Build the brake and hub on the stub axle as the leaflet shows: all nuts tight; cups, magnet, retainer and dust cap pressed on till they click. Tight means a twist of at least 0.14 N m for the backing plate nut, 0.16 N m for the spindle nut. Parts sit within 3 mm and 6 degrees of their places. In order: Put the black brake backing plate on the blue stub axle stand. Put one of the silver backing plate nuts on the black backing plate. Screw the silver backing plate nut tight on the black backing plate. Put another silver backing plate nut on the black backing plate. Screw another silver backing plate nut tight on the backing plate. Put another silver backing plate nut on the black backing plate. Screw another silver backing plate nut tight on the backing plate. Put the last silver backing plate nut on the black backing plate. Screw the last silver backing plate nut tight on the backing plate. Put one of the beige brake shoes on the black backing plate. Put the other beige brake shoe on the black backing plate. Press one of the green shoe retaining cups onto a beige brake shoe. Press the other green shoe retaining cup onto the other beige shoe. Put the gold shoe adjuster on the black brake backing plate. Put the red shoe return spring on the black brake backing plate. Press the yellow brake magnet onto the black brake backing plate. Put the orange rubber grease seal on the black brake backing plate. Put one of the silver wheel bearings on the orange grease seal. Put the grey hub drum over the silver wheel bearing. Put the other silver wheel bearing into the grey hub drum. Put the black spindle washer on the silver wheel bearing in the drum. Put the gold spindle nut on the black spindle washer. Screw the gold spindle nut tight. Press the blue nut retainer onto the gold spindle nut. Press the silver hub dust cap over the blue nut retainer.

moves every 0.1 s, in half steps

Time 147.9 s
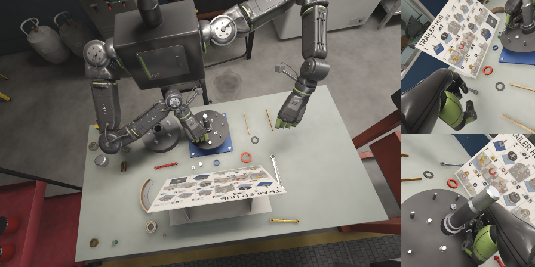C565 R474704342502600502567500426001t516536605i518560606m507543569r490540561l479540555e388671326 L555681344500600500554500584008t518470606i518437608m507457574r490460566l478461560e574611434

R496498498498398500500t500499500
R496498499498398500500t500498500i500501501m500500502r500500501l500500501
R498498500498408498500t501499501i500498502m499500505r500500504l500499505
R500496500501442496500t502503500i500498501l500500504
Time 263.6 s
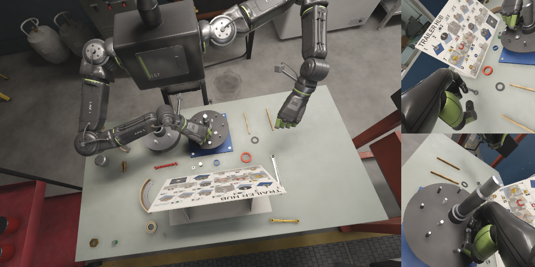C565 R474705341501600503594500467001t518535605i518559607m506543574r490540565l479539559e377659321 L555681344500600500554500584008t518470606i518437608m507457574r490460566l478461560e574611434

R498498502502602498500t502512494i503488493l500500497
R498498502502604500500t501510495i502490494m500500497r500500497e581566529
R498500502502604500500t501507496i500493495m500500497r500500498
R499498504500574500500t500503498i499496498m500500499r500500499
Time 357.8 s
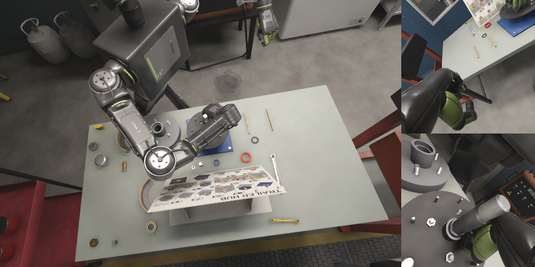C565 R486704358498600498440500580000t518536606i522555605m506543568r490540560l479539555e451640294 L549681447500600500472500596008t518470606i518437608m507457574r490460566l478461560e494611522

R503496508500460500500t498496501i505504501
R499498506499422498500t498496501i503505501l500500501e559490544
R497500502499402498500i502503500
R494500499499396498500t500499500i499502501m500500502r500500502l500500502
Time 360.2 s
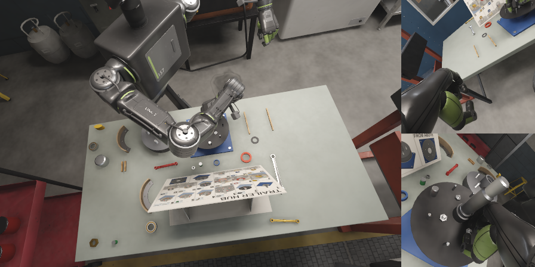C565 R487704358501600497402500481003t517533606i518559606m506543573r490540565l478539559e469637310 L550681448500600500472500596008t518470606i518437608m507457574r490460566l478461560e494611522

R499500498500538500500t503522487i504482488m500500497r500500497l501500497e489502488
R497498499500580500500t502519489i503486491m500500497r500500497l501501497
R497498499500600500500t503516492i502488494m500500497r500500497l501501498e457510454
R497498502501604502500t504512494i501491496m500500497r500500497l501501498
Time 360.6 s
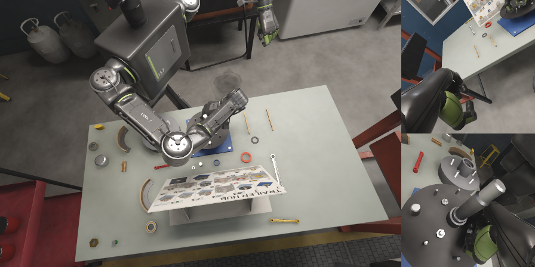C565 R487704358499600497407500538001t513534606i518559607m506543569r490540561l479540555e463638304 L550681448500600500472500596008t518470606i518437608m507457574r490460566l478461560e494611522

R498496504503604501500t507511494i502492496m500500497r500500497l500500498e440508447
R499496506503596501500t505508496i501494497
R502496506502558499500t499502499i500499499m500500501r500500501l500500501
R503496508502514499500t495498500i499502500m500500502
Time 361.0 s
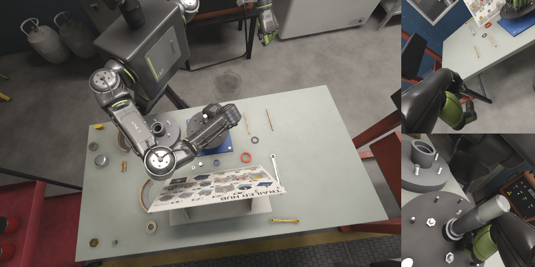C565 R486704358498600498440500580000t517535606i519558606m506543567r490540560l479540555e451640294 L549681448500600500472500596008t518470606i518437608m507457574r490460566l478461560e494611522

R503498508500462500500t496495502i499504500
R503500505499420498500t497496501e560494546
R499500503499402498500t499498500
R497498499499396498500i500501500e564484558
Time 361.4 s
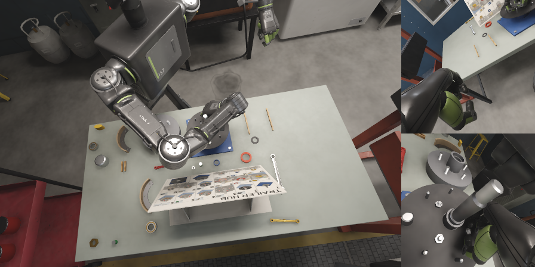C565 R487704359499600498407500536006t513531607i518561607m506543568r490540561l479540555e461639301 L550682448500600500472500596008t518470606i518437608m507457574r490460566l478461560e494611522

R493500497499398498500t502500499i500501500m500500502r500500502l500500501
R495500496497406499500t503500500i500502501l500499503
R496500498498442501500t503500500m500500504r500501503
R497498499500478500500t502500500r500500502l501499502
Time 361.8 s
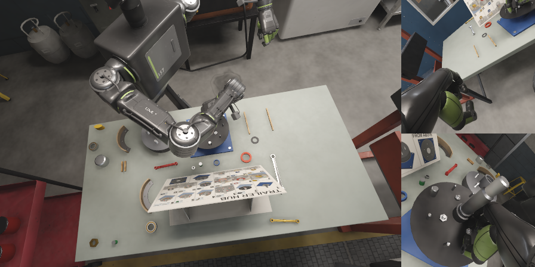C565 R487704358500600497402500482007t516531606i518563607m506543572r490541563l478539558e469637310 L550681448500600500472500596008t518470606i518437608m507457574r490460566l478461560e494611522

Rr500500502
Ri499501501l500500501
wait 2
Rt501503499i500498499m500500501r500500501
R497500499500504500500t502511496i502491496m500500499r500500499l501500499
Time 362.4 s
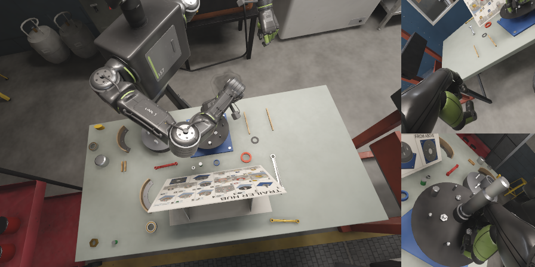C565 R487704358500600497402500481007t517531606i518563607m506543573r490540565l478539559e469637310 L550681448500600500472500596008t518470606i518437608m507457574r490460566l478461560e494611522

R498498501500540500500t503519490i504483490m500500497r500500497l501500497
R498496501500580500500t503523486i504481487e469508465
R497496499500600500500t503518489i503486491m500500497r500500497l501500497
R497496499502602499500t504517490i503486493m500500497r500500497e449508450
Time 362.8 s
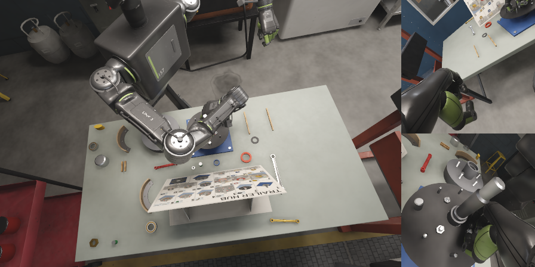C565 R487704358499600497404500529001t514535606i519559606m506543570r490540562l479539556e463639304 L550681448500600500472500596008t518470606i518437608m507457574r490460566l478461560e494611522

R497496502503604501500i502487493m500500497l500500498
R498496504503596501500t505512494i501490495e437506451
R502496506503558501500t502504498i501497498m500500501r500500501l500500501
R502496506500512500500t498498500i500502500m500500502
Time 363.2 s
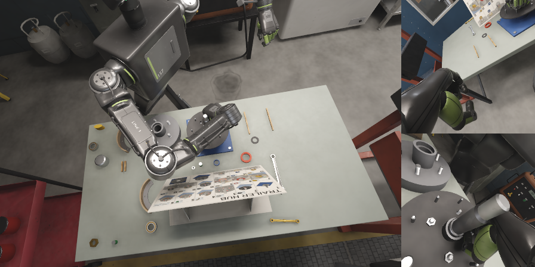C565 R486704358497600498440500580001t515535606i519558606m506543567r491540560l479539555e451640294 L549681447500600500472500596008t518470606i518437608m507457574r490460566l478461560e494611522

R504498507499460498500t497497501i500504500
R502498506499420498500e560494546
R498500501499400498500t499499500
R496500498499396498500
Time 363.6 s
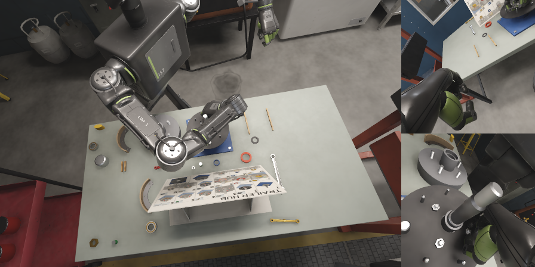C565 R487704359499600498410500544005t513532607i519562606m506543569r491540561l479539556e461639301 L550682448500600500472500596008t518470606i518437608m507457574r490460566l478461560e494611522

R493500497499396498500t502499499m500500502r500500502l500500501e553488553
R495500496497406499500t505502500i500498502m500500505r499500505l500500504
R498498497497438499500t505506498i500497499m500500504r499500503l500500503
R497498499498482501500t503503500i500498501m500501503r500500503l500500502
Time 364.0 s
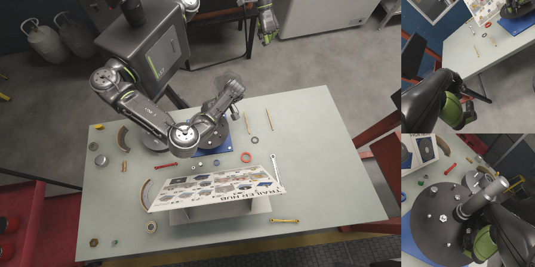C565 R487704358501600497402500482003t517533606i519560607m506543573r490540565l479539559e469637310 L550681448500600500472500596008t518470606i518437608m507457574r490460566l478461560e494611522

R497500499500538500500t502506497i501495497m500501500r500501500e488504486
R497498499500582500500t502512494i502490495m500500497r500500497l500500497
R497496499501600502500t502512493i502490494l501500497e457510454
R497496499501604502500t502513494i501489495m500500497r500500497
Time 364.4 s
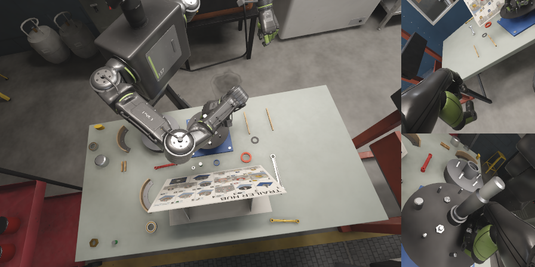C565 R487704358499600497404500528001t516534606i520559607m506543571r490540563l479539557e463639304 L550681448500600500472500596008t518470606i518437608m507457574r490460566l478461560e494611522

R496496501503604501500t504512494i501490495m500500497r500500497l501501498
R498496504502598499500t503508496i501492496r500500498l500500498e436504449
R502496506502560499500t500503499i501498499m500500501r500500501l500499500
R502496506502514499500t498498500i500502500l500499501
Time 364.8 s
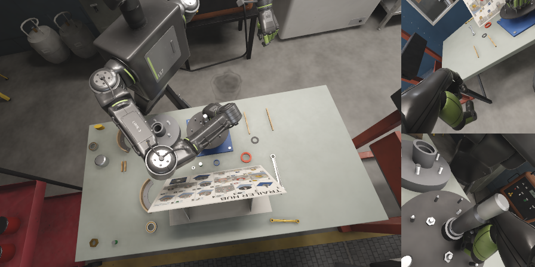C565 R486704358498600498440500580001t517535606i520558607m507543569r490540561l479539555e452640294 L549681447500600500472500596008t518470606i518437608m507457574r490460566l478461560e494611522

R502498506500462500500t498496500i500505500
R501500504499422498500
R498500501499402498500e566490554
R496500498499396498500
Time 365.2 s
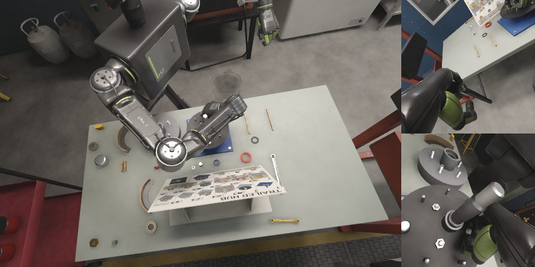C565 R487704359499600497410500544006t515531606i520562607m507544570r490540562l479539556e460639301 L550682448500600500472500596008t518470606i518437608m507457574r490460566l478461560e494611522

R495498496497396499500l500500501
R495498496497406499500t502503501i498497501m500500504r500500504l500500504e545484549
R498498497498440501500t503506498i499495498m500500503r500500503l500500503
R499500498500482500500t503515493i501487493m500500499r500501499l501501499
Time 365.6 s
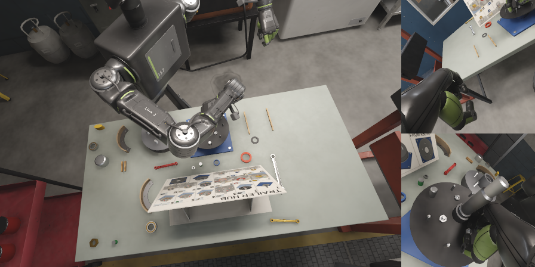C565 R487704358501600497402500483003t517533606i518560607m507543573r490540565l478539559e469636310 L550681448500600500472500596008t518470606i518437608m507457574r490460566l478461560e494611522

R497500499500536500500t504521487i504482488m500500497r500500497
R496498501500580500500t503517491i503487493m500500497r500500497
R496498501501600502500t503514493i502489495m500500497r500500497l501500498e458512456
R498498501501604502500t504513493i502490495m500500497l500500498
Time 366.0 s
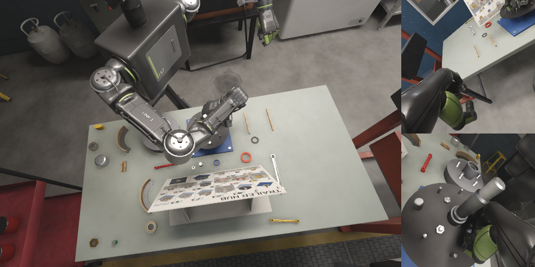C565 R487704358499600497404500529002t514534606i518559606m507544569r490540562l479540556e463639304 L550681448500600500472500596008t518470606i518437608m507457574r490460566l478461560e494611522

R498498501501604502500t505512493i502491495m500500497r500500497l500500498
R498498504502596499500t504509496i501493497e436504449
R501496504502560499500t501503499i500498499m500500501r500500501l501500500
R503496505502512499500t497498500i499502500m500500502l500500501
